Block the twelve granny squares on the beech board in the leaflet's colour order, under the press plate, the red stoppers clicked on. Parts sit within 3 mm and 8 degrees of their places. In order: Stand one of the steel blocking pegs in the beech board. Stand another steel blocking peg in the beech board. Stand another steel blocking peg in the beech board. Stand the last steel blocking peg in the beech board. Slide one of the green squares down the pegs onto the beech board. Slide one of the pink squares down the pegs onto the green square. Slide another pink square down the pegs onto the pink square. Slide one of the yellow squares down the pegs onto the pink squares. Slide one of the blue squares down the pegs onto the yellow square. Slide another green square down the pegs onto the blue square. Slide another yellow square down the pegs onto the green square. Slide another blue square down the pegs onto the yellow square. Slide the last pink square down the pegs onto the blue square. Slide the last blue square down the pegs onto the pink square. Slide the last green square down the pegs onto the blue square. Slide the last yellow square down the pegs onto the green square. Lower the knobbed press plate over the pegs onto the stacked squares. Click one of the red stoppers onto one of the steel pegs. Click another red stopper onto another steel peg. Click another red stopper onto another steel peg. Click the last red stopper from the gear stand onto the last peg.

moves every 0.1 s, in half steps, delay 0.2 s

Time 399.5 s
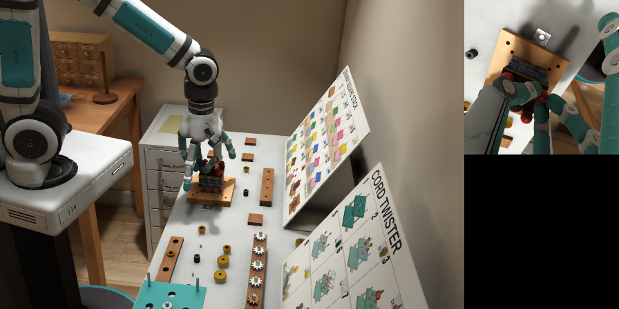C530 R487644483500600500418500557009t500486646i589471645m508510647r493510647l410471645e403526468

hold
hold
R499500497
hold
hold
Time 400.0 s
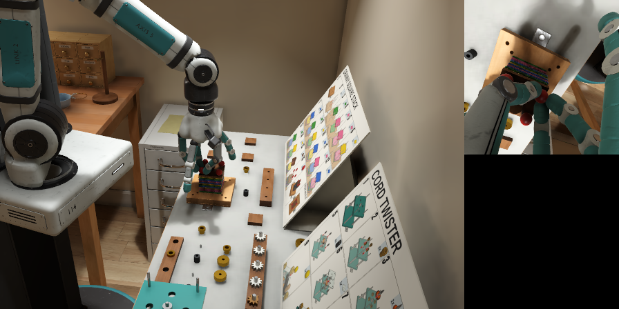C530 R487645483500600500418500557009t500486646i589471645m508510647r493510647l410471645e403526468

hold
Rt500507496m497497498r503496498l501500500
hold
hold
hold
R499502497t500510494i503499498m494493495r506491494l497499499
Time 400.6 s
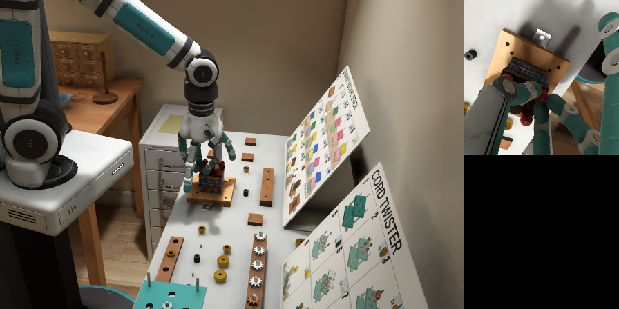C530 R487645483500600500418500557010t500487646i589471645m508510647r492510647l411471645e403526468

R499504497t500517489i504499498m490487490r510486489l495498498
R498506499t500521485i502499499m488484487r513482486l497499499
R498506499l501500500
R498506499i498501501
Rl502501501
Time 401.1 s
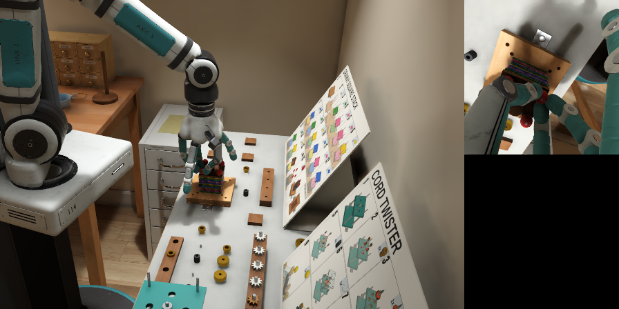C530 R487645483500600500418500557008t500488645i592470644m507510646r493510646l408470644e404526468

R498508499t500520487l501500501
hold
hold
hold
hold
Ri498500500m489486489
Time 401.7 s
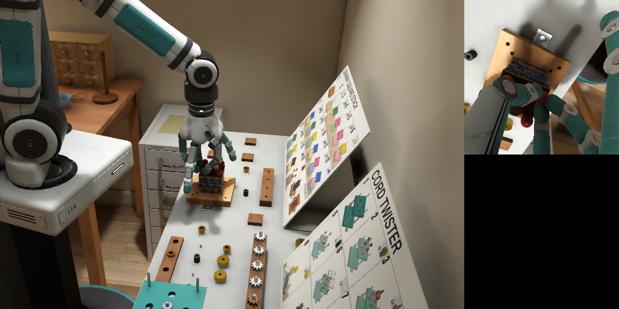C530 R487645483500600501418500557007t500488645i589471645m506509645r493510646l410471645e404526468

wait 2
R498504496t500517489m491487491r511484488l501500500
R498502496t499514492m493490494r509487491
R497500498t499511494m494493496r507489493
R497498498t500508496m496495497r505492495
Rt500503498m499498498r502497498
Rt500500499m500500499r500501500
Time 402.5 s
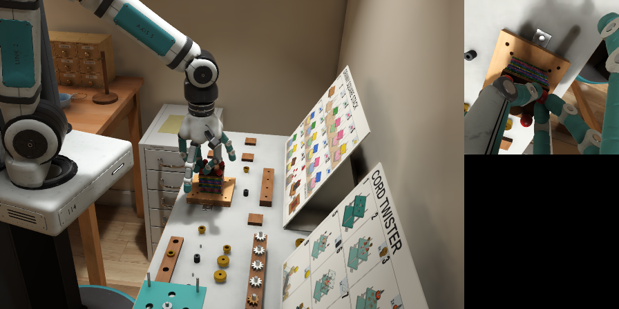C530 R487645483500600501418500557007t500488646i589471645m507509646r493510647l411471645e403526468

Rm500501500
Rt500500499m500501500r500501500
Rm500501500
Rt500497500i503499499m502503500r498503500l497499499
Rt500496500m503505500r497504499
Rt500496500m503505500r497504499
Ri509497495m502503500l491497495
Rt500499501i513496492m501501501l487496492
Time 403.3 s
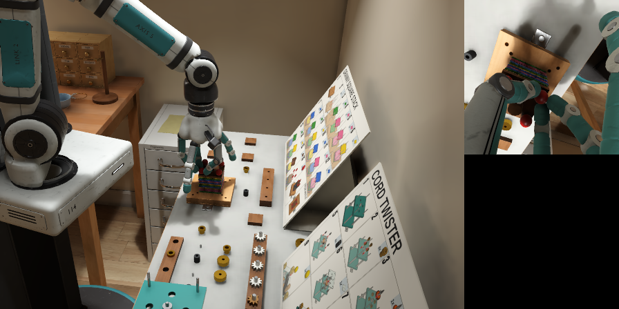C530 R487645483500600500418500557017t500483645i591470644m509513646r490514646l409470644e403526468

Ri513496492m501501501r499501501l487496492
Rt500499501i512496492l488497491
Ri509497493l491497493
Ri507498494l496499496
Rl496499497
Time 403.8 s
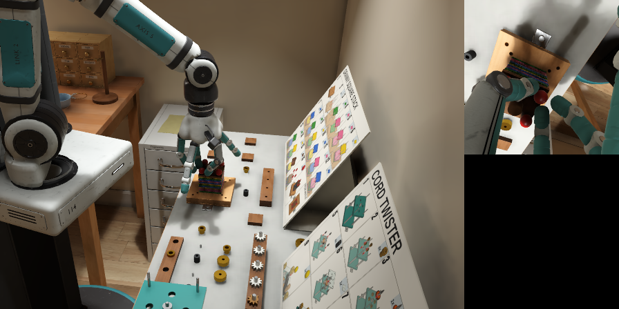C530 R487645483500600500418500557022t500481646i605466636m511515646r489516647l394465635e403526468

R498494499i504499496l496499496
R498486499i504499496l496499497
R500480500
R500476500l496499496
R501474498l497499497
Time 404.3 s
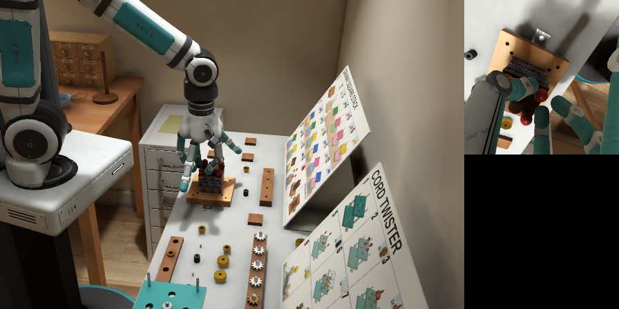C530 R487643483500600500418500557023t500481646i609465633m511516646r488516647l391465633e402526468

R499470497t500498500m501502500r499501500
R499462497t500495500m504504500r497504500
R499456494t500491500m505507500r495507500
R505454484t500489500m507509500r494509500
R512456472t500489500m507510500r493509500
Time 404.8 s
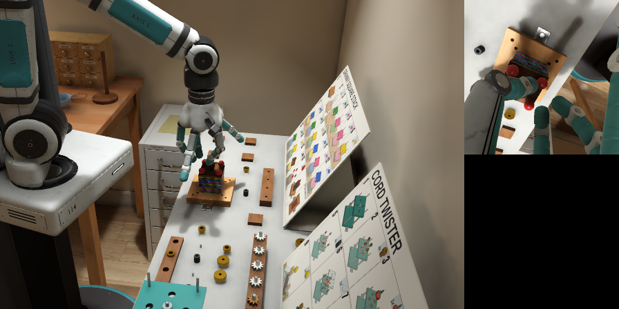C530 R487635483500600500418500557028t500478646i609465633m513518646r487518647l388464629e397526467

R518464459t500489500m507510500r493510500
R522470450t500489500m507510500r493510500
R524474447t500488500m507510500r492510500
R523478448t500488500m507510500r492510500
R520480453t500488500m507510500r493510500
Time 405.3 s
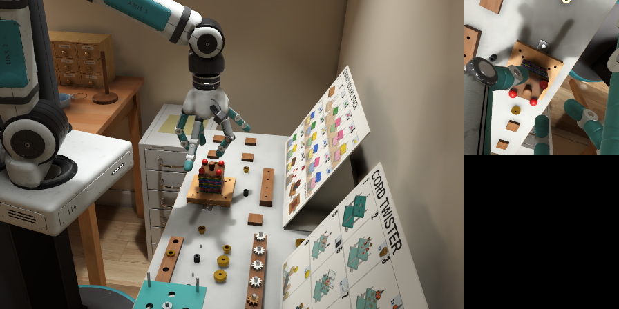C530 R492625473500600501418499557061t500461647i609465633m523531646r478531647l387464629e397526467

R516482458t500489500m507510500r493510500
R513484464t500489500m508510500r493510500
R509488470t500489500m508510500r493510500
R503494483t500488500m508510500r493510500
R501498494t500488500m507510500r493510500
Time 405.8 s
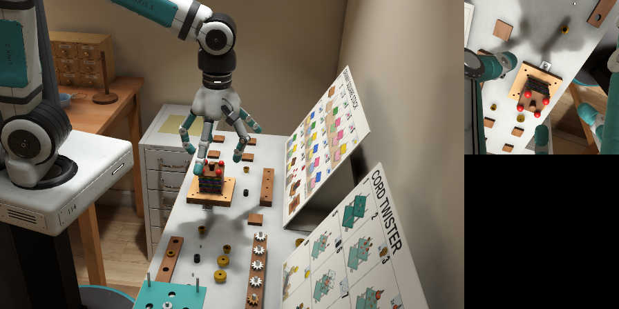C530 R497621463500600501418499557093t500445647i609465633m532544646r468544647l387464629e400526467

Rt500488500m507510500r493510500
Rt500489500m507510500r493510500
Rt500488500m507510500r493510499
Rt500490500m505508500r494508499
Rt500494500
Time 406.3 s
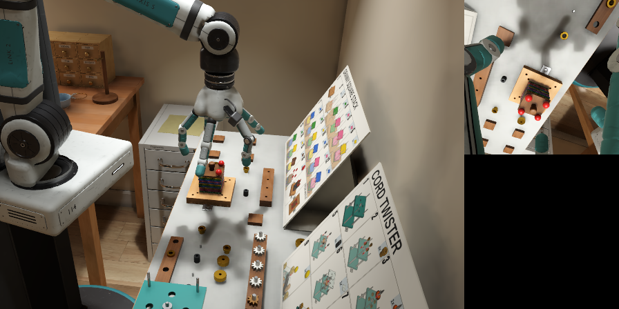C530 R498620461500600500418500557129t500427647i609465633m543559647r458559647l387464629e401526467

Rt500499500r498502500
hold
hold
hold
hold
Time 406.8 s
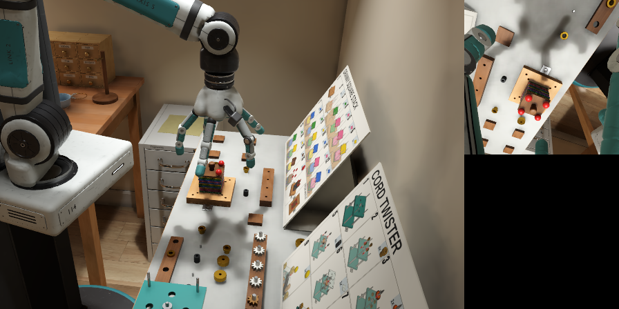C530 R498620461500600500418500557148t500418647i609465633m548566647r452566647l387464629e401526467

hold
hold
hold
hold
hold
